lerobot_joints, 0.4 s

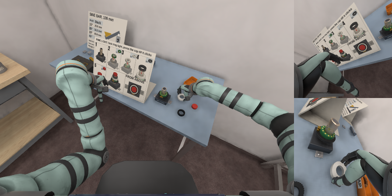R joints 45 52 -55 90 62 -55 44, 538 -218 896, 0 0 -100, 93 36 0, 46, tips 13 9 105, 18 67 105, 3 68 105. L joints 29 -8 6 129 56 -156 62, 432 193 1064, 0 0 -100, -100 0 0, 81, tips 13 10 103, 18 -89 104, 3 -90 105. Torso joints 339. Base. Head 0 50. Camera 91 -1 1462, 61 0 -79, 0 -100 0
{"right_j1.pos": 44.7, "right_j2.pos": 51.8, "right_j3.pos": -55.4, "right_j4.pos": 89.9, "right_j5.pos": 62.3, "right_j6.pos": -54.5, "right_j7.pos": 44.0, "right_grip.pos": 57, "right_thumb_x.pos": 13.1, "right_thumb_y.pos": 8.9, "right_thumb_z.pos": 104.6, "right_index_x.pos": 18.1, "right_index_y.pos": 67.3, "right_index_z.pos": 105.1, "right_middle_x.pos": 3.0, "right_middle_y.pos": 67.8, "right_middle_z.pos": 104.8, "left_j1.pos": 28.6, "left_j2.pos": -7.8, "left_j3.pos": 6.2, "left_j4.pos": 129.4, "left_j5.pos": 56.3, "left_j6.pos": -156.4, "left_j7.pos": 62.2, "left_grip.pos": 100, "left_thumb_x.pos": 12.7, "left_thumb_y.pos": 10.3, "left_thumb_z.pos": 103.3, "left_index_x.pos": 17.8, "left_index_y.pos": -89.0, "left_index_z.pos": 104.3, "left_middle_x.pos": 3.4, "left_middle_y.pos": -89.5, "left_middle_z.pos": 105.2, "t1.pos": 339.0, "forward.pos": 0.0, "left.pos": 0.0, "turn_left.pos": 0.0, "pan.pos": -0.1, "tilt.pos": 50.0}

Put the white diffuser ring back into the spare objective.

{"right_j1.pos": 49.3, "right_j2.pos": 54.9, "right_j3.pos": -53.9, "right_j4.pos": 96.4, "right_j5.pos": 68.3, "right_j6.pos": -62.8, "right_j7.pos": 49.2, "right_grip.pos": 39, "right_thumb_x.pos": 14.1, "right_thumb_y.pos": 27.9, "right_thumb_z.pos": 101.7, "right_index_x.pos": 17.6, "right_index_y.pos": 54.5, "right_index_z.pos": 103.3, "right_middle_x.pos": 3.3, "right_middle_y.pos": 59.9, "right_middle_z.pos": 103.2, "left_j1.pos": 28.6, "left_j2.pos": -7.8, "left_j3.pos": 6.2, "left_j4.pos": 129.4, "left_j5.pos": 56.3, "left_j6.pos": -156.4, "left_j7.pos": 62.2, "left_grip.pos": 100, "left_thumb_x.pos": 12.7, "left_thumb_y.pos": 10.3, "left_thumb_z.pos": 103.3, "left_index_x.pos": 17.8, "left_index_y.pos": -89.0, "left_index_z.pos": 104.3, "left_middle_x.pos": 3.4, "left_middle_y.pos": -89.5, "left_middle_z.pos": 105.2, "t1.pos": 339.0, "forward.pos": -0.1, "left.pos": 0.0, "turn_left.pos": 0.0, "pan.pos": -0.1, "tilt.pos": 50.0}
